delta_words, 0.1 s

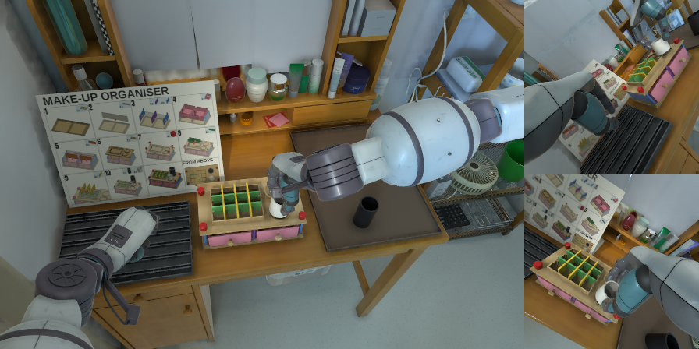R 71 711 476, -9 99 -6, -26 3 97, 39, tips 22 26 153, 34 85 154, 9 87 154. L -222 715 372, -3 91 41, -34 38 -86, 2, tips 21 -42 153, 24 -75 155, 9 -54 93. Base. Camera 1605, 3 79 61, 100 -4 0

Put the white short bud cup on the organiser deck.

R down 4 tipaway 0 close 15t501514497i499492498m500494498 L right 0 open 1t500500500i500500500m500500500 B500500500
